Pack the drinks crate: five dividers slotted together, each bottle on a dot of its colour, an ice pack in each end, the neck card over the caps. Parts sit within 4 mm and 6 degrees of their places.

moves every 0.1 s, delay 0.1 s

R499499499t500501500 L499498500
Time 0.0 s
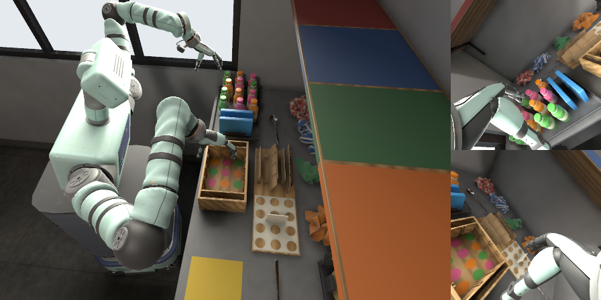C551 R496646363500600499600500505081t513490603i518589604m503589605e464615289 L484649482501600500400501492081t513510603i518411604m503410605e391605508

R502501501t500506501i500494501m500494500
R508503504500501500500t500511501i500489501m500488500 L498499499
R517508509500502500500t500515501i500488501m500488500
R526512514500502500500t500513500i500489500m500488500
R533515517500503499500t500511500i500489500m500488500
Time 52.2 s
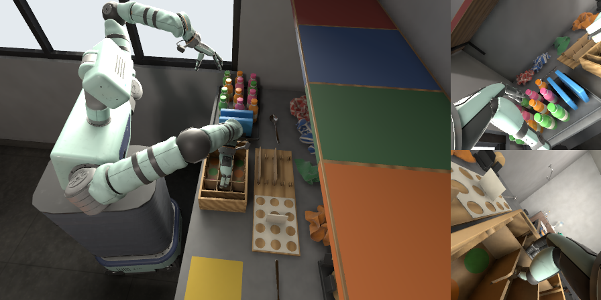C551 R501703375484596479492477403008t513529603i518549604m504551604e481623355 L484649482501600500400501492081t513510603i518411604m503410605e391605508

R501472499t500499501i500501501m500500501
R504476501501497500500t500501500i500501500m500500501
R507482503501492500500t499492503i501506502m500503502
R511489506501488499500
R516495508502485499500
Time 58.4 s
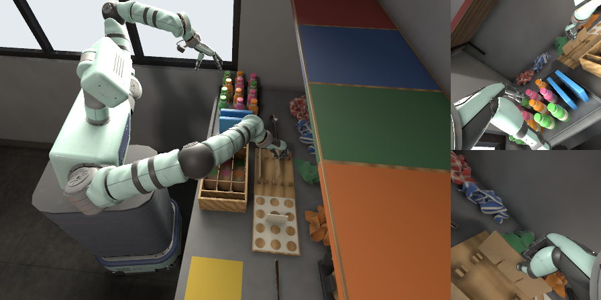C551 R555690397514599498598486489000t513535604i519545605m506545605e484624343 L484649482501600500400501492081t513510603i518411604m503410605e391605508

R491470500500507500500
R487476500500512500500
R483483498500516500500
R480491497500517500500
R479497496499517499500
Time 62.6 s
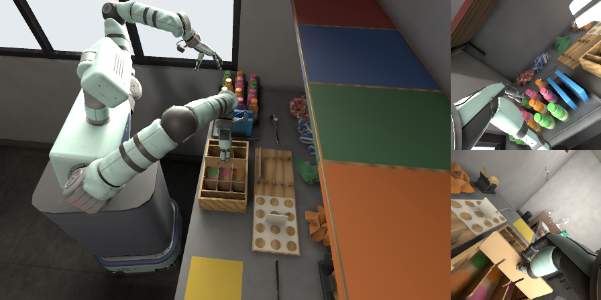C551 R503683389498599483491483402000t513535604i518545605m505545605e473611362 L484649482501600500400501492081t513510603i518411604m503410605e391605508

R499500499500499499500
R499500498
R499501498
R500502499
R500503499
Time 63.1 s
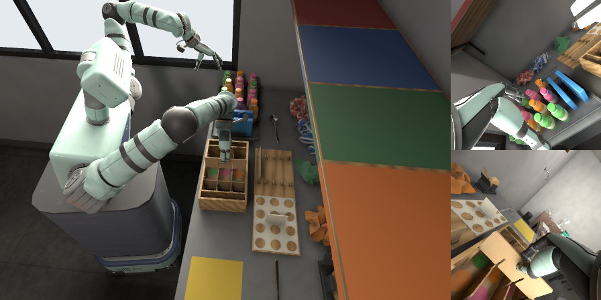C551 R503684388498599483492483402000t513535604i518545605m505545605e473611362 L484649482501600500400501492081t513510603i518411604m503410605e391605508

R499503499
R500504499499500499500
R500504498
R501504498
R501503498
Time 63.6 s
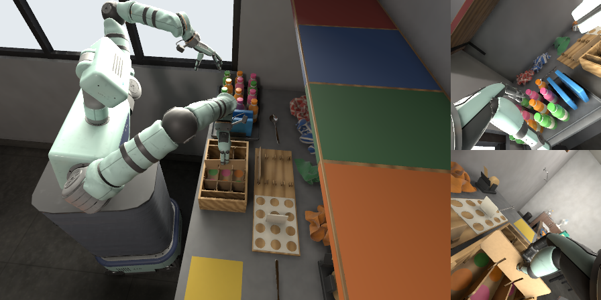C551 R502686389499598482491482402000t513535604i518545605m505545605e473613363 L484648482501600500400501492081t513510603i518411604m503410605e392605508

R501502498
R499500499
hold
hold
hold
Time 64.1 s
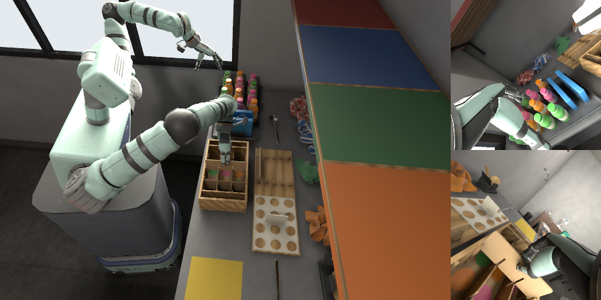C551 R503688388499598482491482402000t513535604i518545605m505545605e474614363 L484649482501600500400501492081t513510603i518411604m503410605e391605508

R500499498501500501500
R500500498
R499501499500500501500
R499503499
R499505499
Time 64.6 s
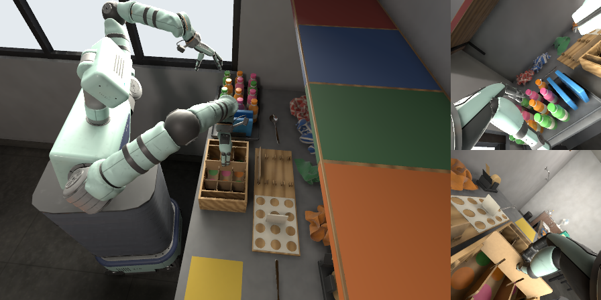C551 R503688388497598482492482402000t513535604i518545605m505545605e474614362 L484649482501600500400501492081t513510603i518411604m503410605e391605508

R499507499
R499508498
R498508498
R498507499
R498507500
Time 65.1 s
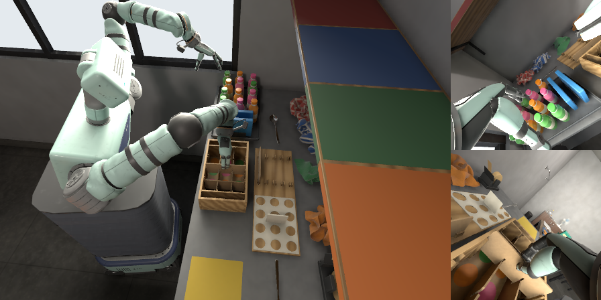C551 R503693388497598482492482402000t513535604i518545605m505545605e475617363 L484649482501600500400501492081t513510603i518411604m503410605e391605508

R499506499
R499504499
hold
R499499499
hold
hold
